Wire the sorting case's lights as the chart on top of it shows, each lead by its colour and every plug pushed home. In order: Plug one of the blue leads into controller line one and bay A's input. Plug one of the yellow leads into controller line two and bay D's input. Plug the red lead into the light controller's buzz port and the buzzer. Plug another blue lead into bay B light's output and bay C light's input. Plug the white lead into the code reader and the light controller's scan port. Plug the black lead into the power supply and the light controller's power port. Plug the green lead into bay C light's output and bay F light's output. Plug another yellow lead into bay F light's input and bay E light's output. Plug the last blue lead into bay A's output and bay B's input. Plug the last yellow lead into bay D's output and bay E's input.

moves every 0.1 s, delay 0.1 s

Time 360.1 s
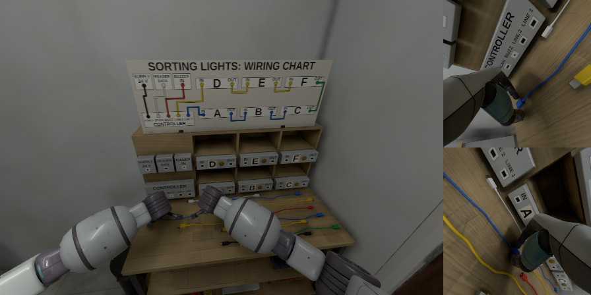C530 R509674391546588509482500598009t522537652i523580655m509554591e584636297 L419674377453588493516500401017t521468653i523415655m509446592e367621273 E500529

Li500502500
hold
hold
R499502499 L500503500
R499503499 L500503499
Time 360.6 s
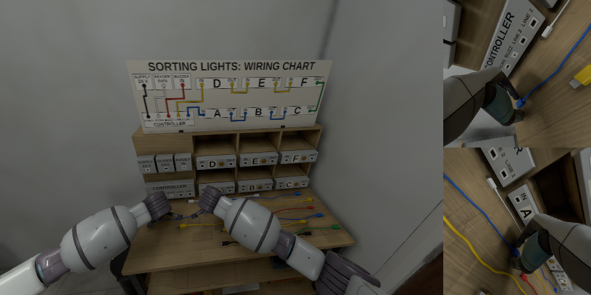C530 R509674391546588509482500598015t521533653i523583655m509554593e584636298 L419674377454588493516500401016t521468653i523417655m509446592e367621273 E500529

L500503499
hold
hold
Rt500501500i500499500 Lt500498500i500503500
Rt500504500i500496500 Lt500495500i501506500
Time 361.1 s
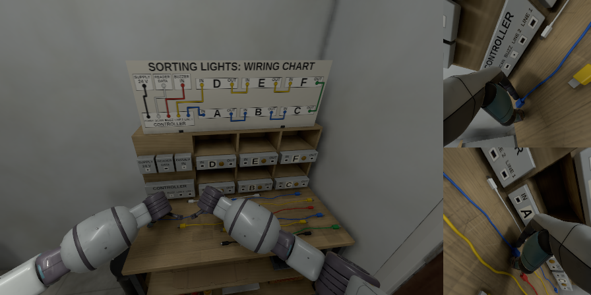C530 R508674392546588509482500598015t521533653i523583655m509554593e584636298 L419674377453588493516500401016t521467653i523417655m509446592e367621273 E500529

Lt500495500i501507500
Rt501504500i501495500 Lt500495500i501508500
Rt500503501i501494500 Lt500495500i501508500
Rt500503501i501493500 Lt500495500i501509499
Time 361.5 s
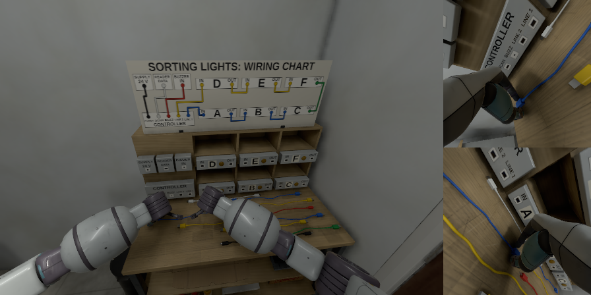C530 R508674392546588509482499598010t521538653i523581656m509554593e584636298 L419674377453588493516501401007t521461653i523421656m509446592e367621273 E500529

Rt500504500i501492499 Lt500495500i502511499
Rt500506499i501491499 Lt500495500i502510499
Rt500506499i501491499 Lt500496499i501508498
Rt500504500 Lt501487496i503516494m500500497
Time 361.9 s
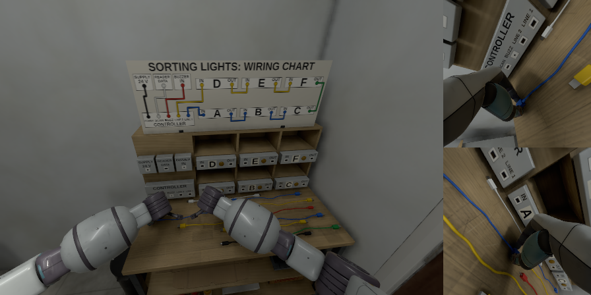C530 R508674392546588509482499598002t521543653i523576656m509554593e584636298 L419674378453588493516501401002t521458654i524426657m509446592e367621273 E500529

Rt501505498i502490497m500500499 Lt502479492i504524490m500501496
Rt502514495i503482493m500499496 Lt503477491i505526489m500500496
Rt503522492i505475490 Lt503477491i505527489m500500496
Ri504476491m500500496 Lt503477492m500500496
